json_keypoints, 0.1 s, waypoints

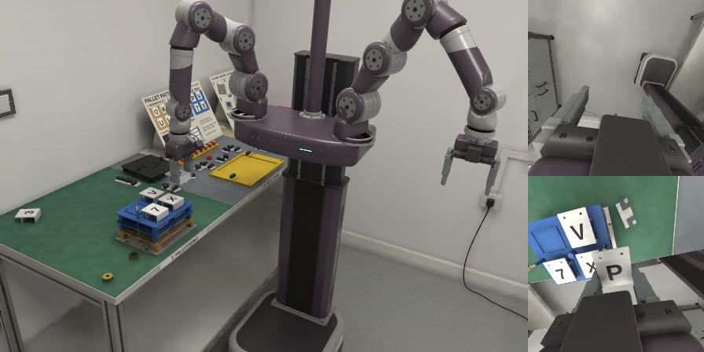R 297 -293 182, 0 0 -100, -100 3 0, 52. L 174 529 324, 0 0 -100, 0 -100 0, 94. Base. Camera 1338 548 817, -80 -42 -43, -48 88 4
{"right": {"points": [297.3, -293.3, 302.0, 332.8, -294.1, 181.9, 260.7, -291.8, 182.2]}, "left": {"points": [174.0, 528.8, 443.6, 173.9, 471.6, 323.7, 173.9, 585.6, 323.5]}, "base": [0.0, 0.0, 0.000]}

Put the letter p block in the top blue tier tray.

{"right": {"points": [320.3, -299.4, 305.3, 351.6, -300.7, 185.4, 289.4, -297.9, 185.3]}, "left": {"points": [173.8, 527.5, 443.4, 173.7, 470.4, 323.4, 173.7, 584.4, 323.3]}, "base": [-0.7, 0.0, 0.000]}
